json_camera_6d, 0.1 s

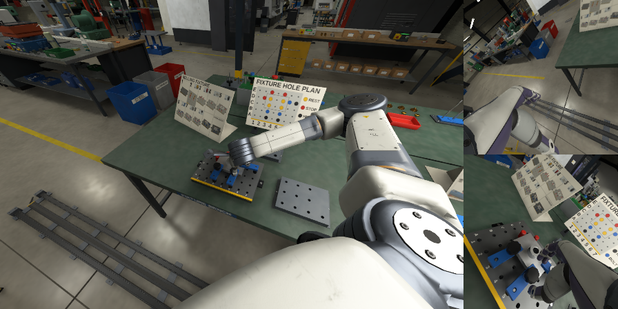R 11 53 659, 0 69 72, -2 -72 69, 52, tips 14 13 125, 24 80 125, 7 81 126, -10 41 64, -21 39 59. L -579 172 216, 0 69 73, 47 64 -61, 96, tips 15 12 123, 21 -106 124, 4 -106 125, -13 -107 122, -28 -104 102. Base. Head -28 47. Camera 1491, 0 -69 -73
{"right": {"position": [0.011, 0.053, 0.659], "rotation": [-1.000, 0.013, -0.019, -0.022, -0.722, 0.691], "gripper": 0.052, "thumb": [0.014, 0.013, 0.125], "index": [0.024, 0.080, 0.125], "middle": [0.007, 0.081, 0.126], "ring": [-0.010, 0.041, 0.064], "little": [-0.021, 0.039, 0.059]}, "left": {"position": [-0.579, 0.172, 0.216], "rotation": [0.885, -0.338, 0.320, 0.466, 0.642, -0.608], "gripper": 0.096, "thumb": [0.015, 0.012, 0.123], "index": [0.021, -0.106, 0.124], "middle": [0.004, -0.106, 0.125], "ring": [-0.013, -0.107, 0.122], "little": [-0.028, -0.104, 0.102]}, "base": [0.000, 0.000, 0.000], "head": [-0.485, 0.813]}

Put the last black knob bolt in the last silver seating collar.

{"right": {"position": [0.050, 0.020, 0.672], "rotation": [-0.994, 0.078, -0.080, -0.112, -0.718, 0.687], "gripper": 0.052, "thumb": [0.014, 0.012, 0.125], "index": [0.024, 0.081, 0.125], "middle": [0.007, 0.081, 0.126], "ring": [-0.010, 0.041, 0.065], "little": [-0.021, 0.039, 0.059]}, "left": {"position": [-0.579, 0.172, 0.215], "rotation": [0.885, -0.338, 0.320, 0.466, 0.643, -0.608], "gripper": 0.096, "thumb": [0.015, 0.012, 0.123], "index": [0.021, -0.106, 0.124], "middle": [0.004, -0.106, 0.125], "ring": [-0.013, -0.107, 0.122], "little": [-0.028, -0.104, 0.102]}, "base": [0.000, 0.000, 0.000], "head": [-0.484, 0.813]}
